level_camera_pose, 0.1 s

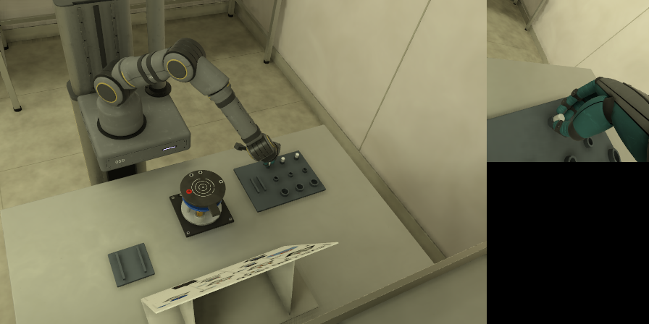R 208 1051 933, 5 100 7, 57 -8 82, 9, tips 13 27 104, 20 49 106, 6 49 105. Base. Camera 1085, 9 75 66, 99 -12 0
R552763483505600507557492582009t500500500i500500500m500500500 B500500500

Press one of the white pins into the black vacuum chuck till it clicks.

R551758483505600507557492582000t500502500i500495500m500495500
